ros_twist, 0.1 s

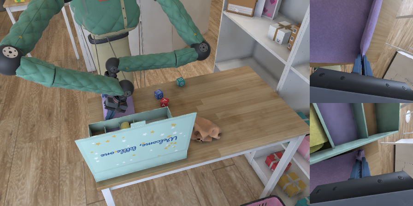R 563 -227 27, -8 -54 -84, -13 -83 54, 5. L 379 -196 33, -6 -40 -91, -14 -90 41, 5. Base. Camera 1492 -335 962, -67 28 -68, 42 91 -4

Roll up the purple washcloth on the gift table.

right_twist: {linear: {x: -0.002, y: -0.008, z: 0.002}, angular: {x: 0.29, y: -0.05, z: -0.01}}
right_gripper: {position: 0.000}
left_twist: {linear: {x: -0.003, y: 0.014, z: -0.022}, angular: {x: -0.14, y: 0.05, z: -0.01}}
left_gripper: {position: 0.004}
cmd_vel: {linear: {x: 0.000, y: 0.000}, angular: {z: 0.00}}
